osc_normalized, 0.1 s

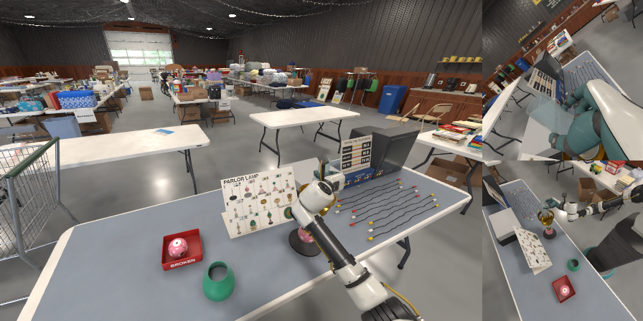R 509 -577 1152, 88 -38 -27, -40 -92 -2, 23, tips 15 20 124, 15 72 125, 6 45 63, -10 43 56, -22 42 51. Base. Camera 81 -42 1530, 81 -35 -47, -40 -92 0

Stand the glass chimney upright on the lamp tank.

[0.001, 0.000, -0.016, 0.000, 0.000, 0.000, 0.84, 0.000, 0.000, 0.000, 0.000, 0.000, 0.000, 0.000, 0.000, 0.000, 0.000, 0.000, 0.000, 0.000, 0.000, 0.000, 0.000, 0.000, 0.000]
